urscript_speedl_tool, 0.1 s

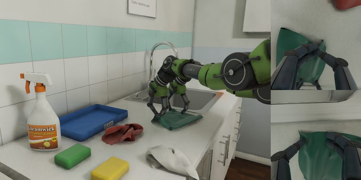R 218 364 1069, 2 100 -1, 88 -2 -48, 51, tips 0 -34 145, 12 34 147, -12 33 147. L 102 336 923, 1 100 1, -83 0 56, 0, tips 0 4 142, 12 -5 144, -12 -7 145. Base. Camera 381, 0 24 97, 100 -1 0

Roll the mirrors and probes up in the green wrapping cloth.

speedl(in_tool([-0.003, 0.008, -0.003, 0.00, 0.00, 0.00]), a=5) # right
rq_move(154) # right
set_thumb([0.000, 0.035, 0.004]) # right
set_index([0.000, -0.017, -0.002]) # right
set_middle([0.000, -0.023, -0.001]) # right
speedl(in_tool([0.000, 0.000, 0.000, 0.00, 0.00, 0.00]), a=5) # left
rq_move(255) # left
set_thumb([0.000, 0.000, 0.000]) # left
set_index([0.000, 0.000, 0.000]) # left
set_middle([0.000, 0.000, 0.000]) # left
set_base([0.000, 0.000, 0.00])
